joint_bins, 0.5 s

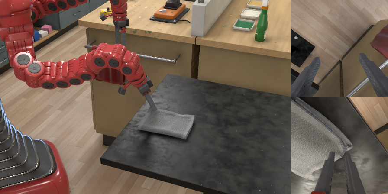R joints 90 19 -36 15 -23 -37 -38, 581 -539 792, 42 -2 -91, 4 100 0, 18. L joints 13 37 -26 4 19 -39 47, 592 -106 891, 0 0 -100, 0 100 0, 80. Torso joints 480. Camera 0 -1878 1702, 33 80 -51, 93 -38 0

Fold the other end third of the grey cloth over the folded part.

117 133 135 132 141 121 134 123 128 128 128 128 128 128 128 255 128
